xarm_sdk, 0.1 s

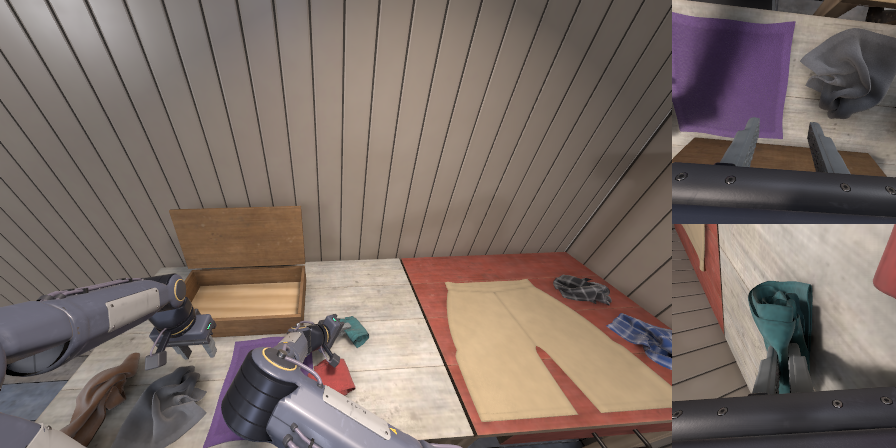R 514 -77 36, 47 -68 -57, -32 46 -82, 9. L 368 310 221, 0 -1 -100, 0 100 -1, 51. Base. Camera 61 -5 796, 83 -6 -56, -8 -100 0
right.set_servo_cartesian([514.0, -77.2, 36.2, -124.5, 0.0, -145.1])
right.set_gripper_position(68)
left.set_servo_cartesian([368.1, 310.3, 221.1, -179.6, 0.2, 179.8])
left.set_gripper_position(394)
base.move(0.0, 0.0, 0.0)

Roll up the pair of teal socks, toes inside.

right.set_servo_cartesian([510.4, -71.7, 35.7, -123.6, 0.1, -145.1])
right.set_gripper_position(42)
left.set_servo_cartesian([368.0, 310.6, 221.1, -179.6, 0.2, 179.8])
base.move(0.0, -0.1, 0.0)
